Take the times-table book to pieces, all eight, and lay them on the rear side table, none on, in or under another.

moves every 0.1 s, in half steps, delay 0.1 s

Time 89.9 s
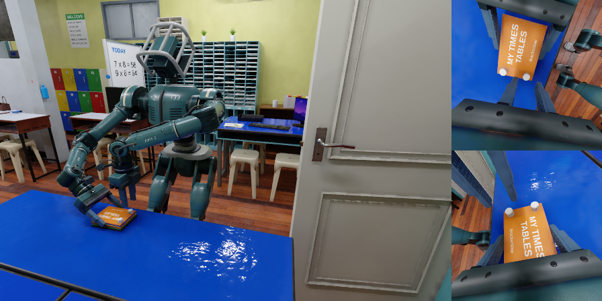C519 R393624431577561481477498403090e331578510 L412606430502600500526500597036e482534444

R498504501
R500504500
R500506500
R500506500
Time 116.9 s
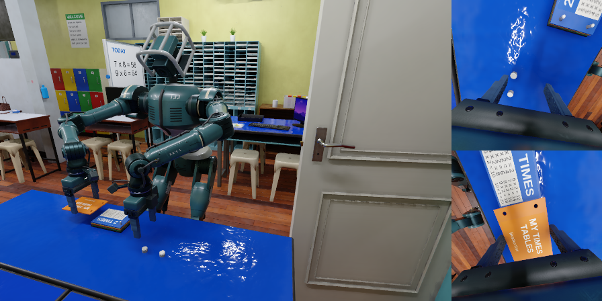C519 R363614439504600500479501402089e325553500 L435610401502600500526500597074e494540445

R432502520 L448500535500500500505
R432502520 L446500536
R432504518 L443500539502500499507e463500500
R429504517 L442502542e457494501
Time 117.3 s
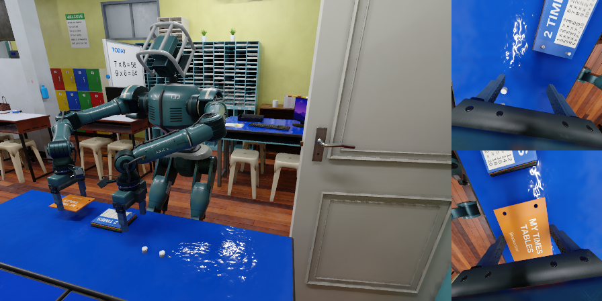C519 R348614443505600500479501402089e317552509 L424610409503600500526500597085e487540444

R431504516 L443502539500500500505
R432502518 L445500539
R434504519 L445502540500500500506
R437504516 L445500539
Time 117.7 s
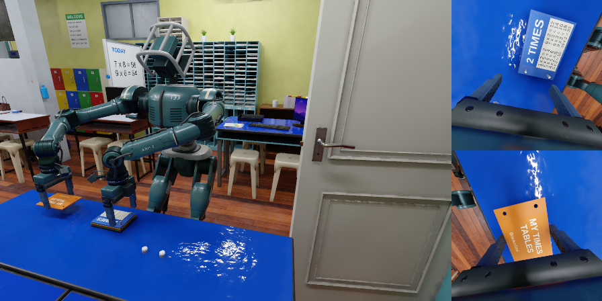C519 R333615447504600500479501402089e312551516 L411611418503600500526499597097e477540445

R449512513 L452506531
R467522510 L465516521
R477530507 L476526515501502502500
R481532506 L483530507
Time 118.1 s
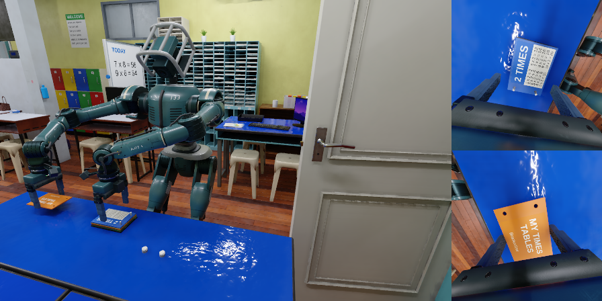C519 R322618450505600500479501402089e309551521 L400612425503600500526499597103e469542446

R484528504 L489528505
R488522503 L493520503
R494514502 L494512502
hold
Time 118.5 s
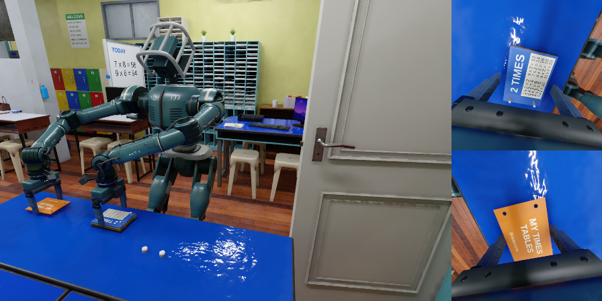C519 R318624451504600500479501402089e309554522 L398618426503600500526499596103e466546448

hold
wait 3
L502502499
hold
R500502500 L502504499
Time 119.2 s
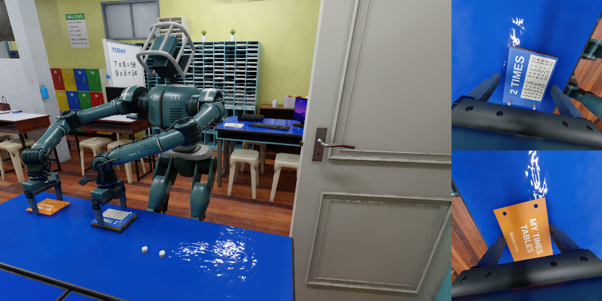C519 R318625451504600500479501402089e309554522 L397619426502600500526499596103e465547448

R499504498 L501504502
R499506498 L501504502
L503504501e502494499
R500502500 L502504499
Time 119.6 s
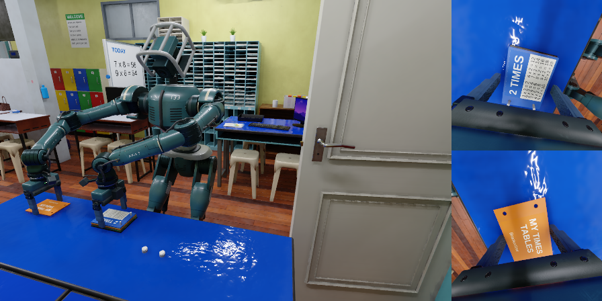C519 R318625451504600500479501402089e310554522 L398619427502600500527499596103e466547448

R500502500 L500502500
R500502500 L500504500
R501502502
hold
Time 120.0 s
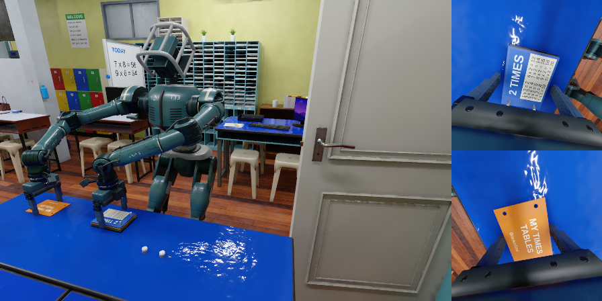C519 R318626451504600500479501402089e310555522 L398620427502600500527499596103e466546448

hold
hold
R500500500502500499515 L500500500500498500495
hold
L500500500500500500495
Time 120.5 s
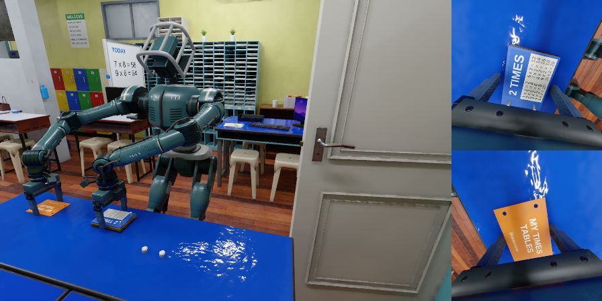C519 R318626451505600500479501402094e310555522 L398620427502600500526499597099e465547448

hold
L500500500500500500495
hold
L500500500500500500495
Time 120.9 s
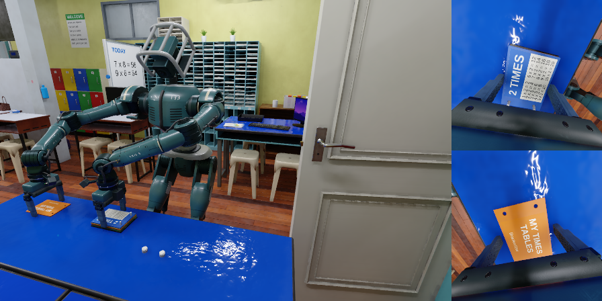C519 R318626451505600501479502402104e310555521 L398620427502600500526499597090e465547448

hold
L500500500500500500495
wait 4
R499498498 L500498500
R499494498 L500496500
R500492500 L500492500
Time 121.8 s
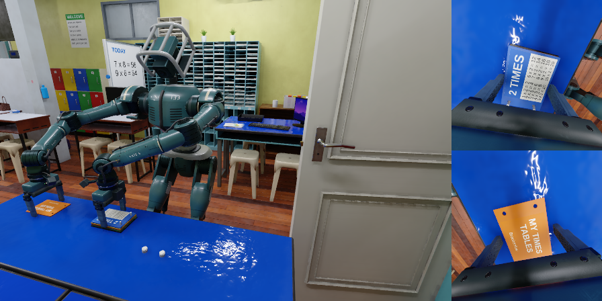C519 R318626451505600501479502402104e310555521 L398620427503600500526499597089e466547448

R498492501 L500490500
R498490501 L500490500
R500490500 L500488500
R500490500 L501488502
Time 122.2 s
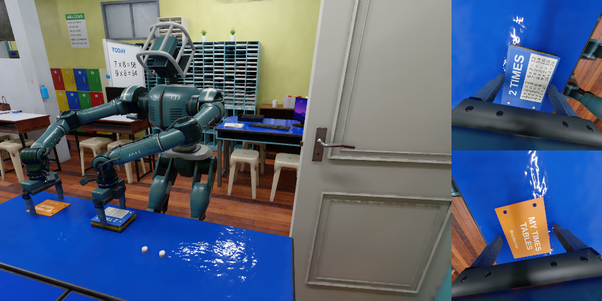C519 R317624451505600500479501402104e309554522 L398618427502600500526499597089e466546447

R500490500 L501488502
R500490500 L500488500
R500488500 L500490500
R500488500 L500490500
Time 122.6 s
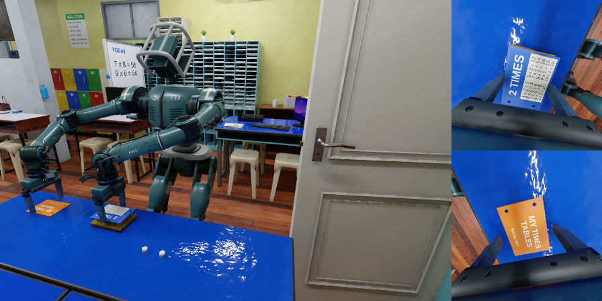C519 R317621451505600501479502402104e309553522 L398615427502600500526499597089e466544447

R500490500 L499490498
R500492500 L499490498
R500494500 L500492500
R502496499
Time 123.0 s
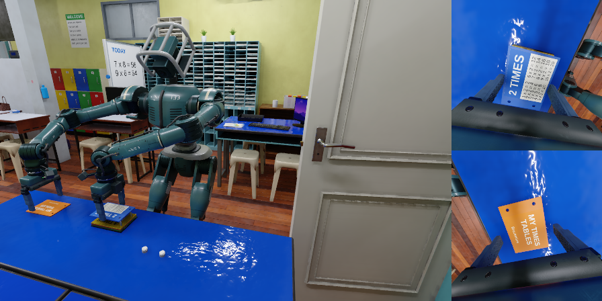C519 R317619451505600500479501402104e309552522 L398613427502600500526499597089e467543447

hold
R500500500
hold
R504498498 L506500500
R514494496 L520498496
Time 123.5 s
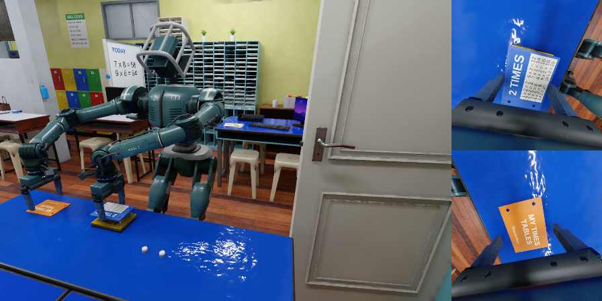C519 R318619451505600500479502402104e309552522 L398613427502600500526499597089e467543447

R527488493 L537496491
R539482490498502501500 L553494486
R545482490 L564494482e562484491
R546482490 L574498480e564484493
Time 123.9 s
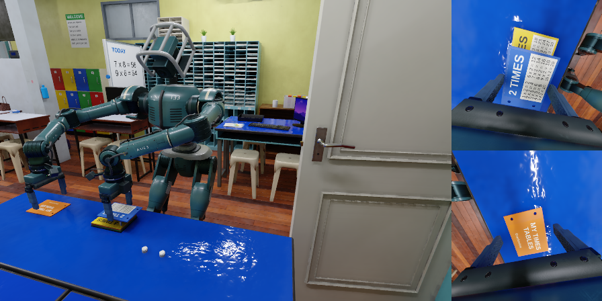C519 R324616449505600500478501402104e309551520 L407612424502600500526499597089e475542445

R547486487 L578502480500500500500
R550494485 L577502481
R554498484 L578502480
R557500485 L581506481
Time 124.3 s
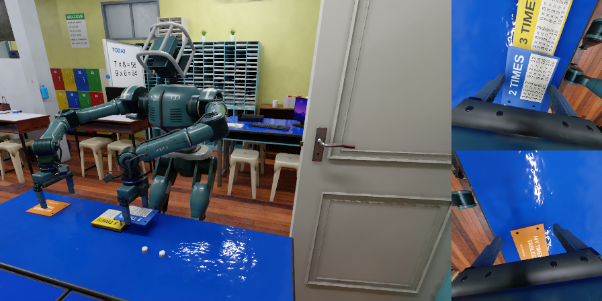C519 R335613446504600500478501403104e312551516 L425612420502600500526500597089e490540444

R558500484 L580508479e567494511
R558500482e525502468 L578504478e560492509
R556500483e527496467 L575500477e557494511
R556498483 L578502478e555496516
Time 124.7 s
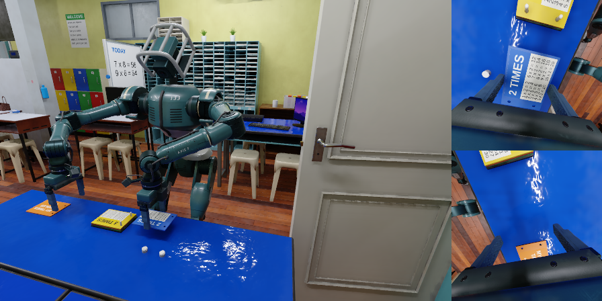C519 R348613443504600500478501403104e317552509 L442613415502600500526500597089e505539446

R558500482 L578504480e556500520
R556500483 L576500479e549498518
R557502485 L578502478e551496522
R557500485 L579504477e546500522
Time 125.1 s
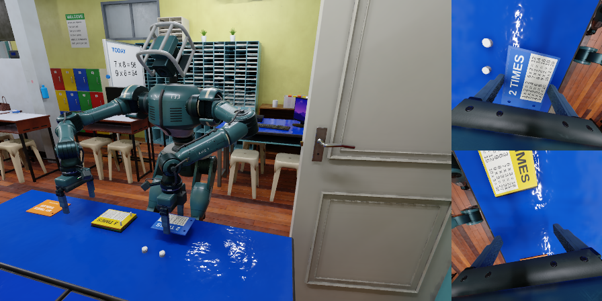C519 R361614439504600500478501403104e323552502 L460614410502600500526499597089e517538450

R557498485500502500500 L580502479e548500526
R555500486 L580504479e543500525
R555500486 L580504479e539500525
R557500485 L580500479e537498526
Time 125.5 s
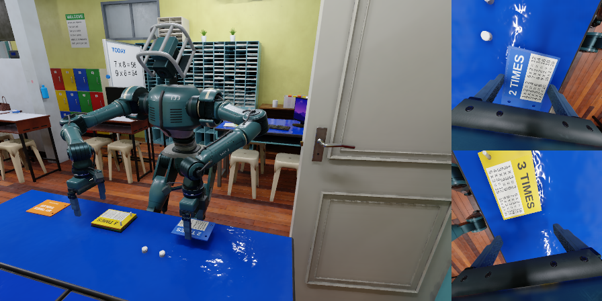C519 R373613436504600500477501403104e331554496 L478615405502600500526500597089e527538456

R557502487 L579500482e531498522
R555500487 L578500480
R552502489 L578500478
R544506490 L577502481
